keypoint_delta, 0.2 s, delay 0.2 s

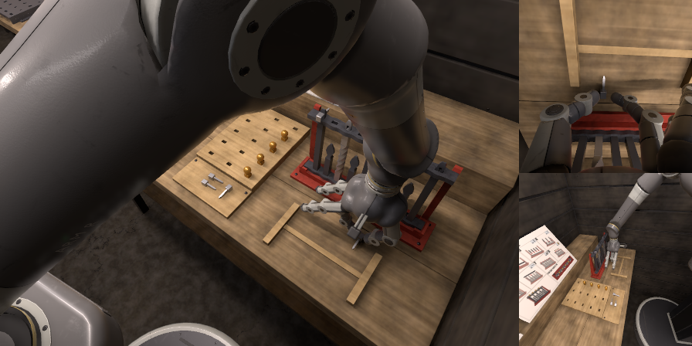R 181 638 329, -2 100 1, -77 -2 64, 18, tips 0 -22 176, 30 124 157, 0 19 178, -30 124 157. Base. Camera 668, -5 79 62, 100 6 0

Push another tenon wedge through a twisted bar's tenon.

R500506499490499510511500492t500508500i500500501m500493501r500501500 B500500500
